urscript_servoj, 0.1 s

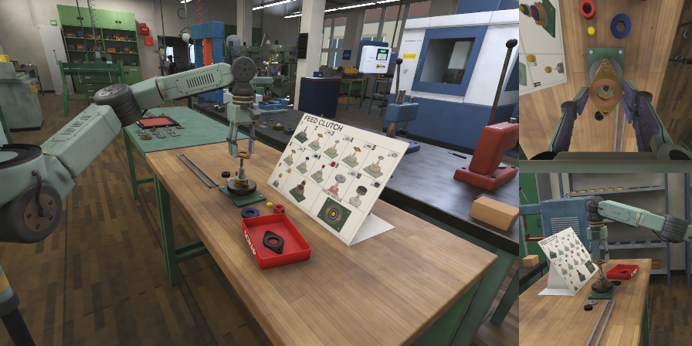R joints -57 111 80 73 72 105 66, 771 173 1030, 0 0 -100, -100 -6 0, 55. Torso joints 618. Base. Camera 406 -575 1304, 46 80 -39, 87 -49 4
servoj([-0.9989, 1.9425, 1.3998, 1.2780, 1.2523, 1.8295, 1.1556])
rq_move(139)
set_torso([0.618])
set_base([0.000, 0.000, 0.0000])

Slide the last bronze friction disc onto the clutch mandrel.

servoj([-1.0055, 1.9290, 1.4066, 1.2975, 1.2596, 1.8144, 1.1483])
rq_move(151)
set_base([0.000, 0.000, 0.0003])
